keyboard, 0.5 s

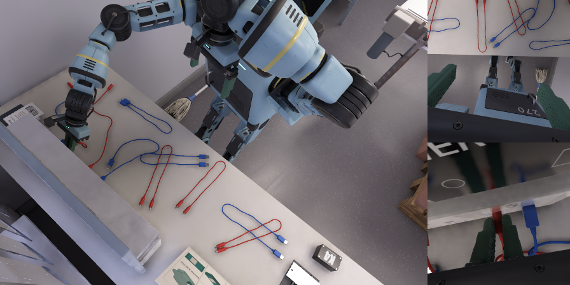R -398 947 479, -31 87 -39, -78 0 62, 11. L 64 489 465, 0 100 0, -63 0 77, 110. Base. Camera 1008, 13 86 50, 99 -15 0

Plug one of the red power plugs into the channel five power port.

R> d1 r1 w1 z14
